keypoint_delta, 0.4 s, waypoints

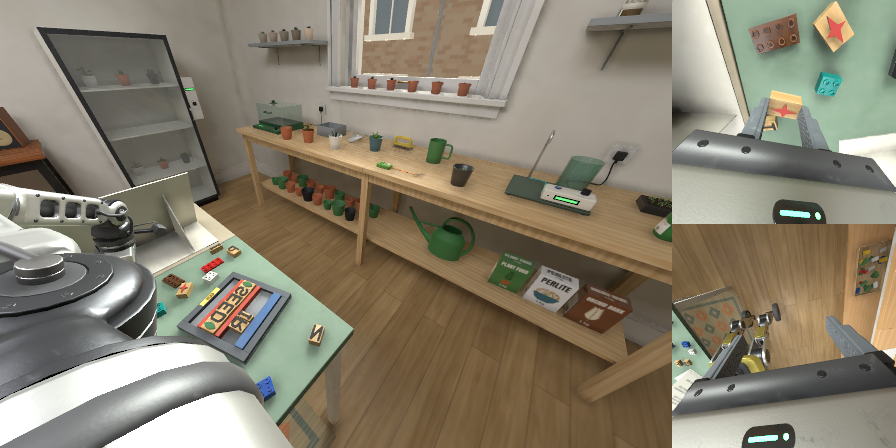R 439 133 -101, 0 100 0, 77 0 -64, 110. L -537 474 391, -14 98 -10, 61 0 -80, 41. Base. Head 40 36. Camera 1373, 0 59 81, 100 0 0

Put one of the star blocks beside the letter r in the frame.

R500500500 L634498447510500508504501474 B500500500
